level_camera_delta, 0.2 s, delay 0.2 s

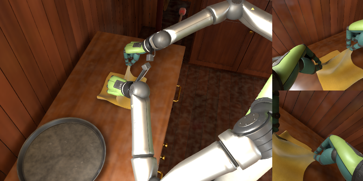R -39 802 822, -23 97 7, -93 -24 28, 0, tips 13 38 125, 17 51 126, 6 45 63, -10 42 56, -22 42 51. L -74 799 675, 2 88 48, 90 19 -38, 0, tips 14 -36 125, 17 -51 125, 7 -45 63, -10 -43 56, -22 -42 51. Camera 927, 0 78 63, 100 0 0

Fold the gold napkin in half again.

R458545516500498500501t505522492i504479490m500500500r500500500l500500500 L456545517493492480500t503475490i504522490m500501501r500500500l500500500
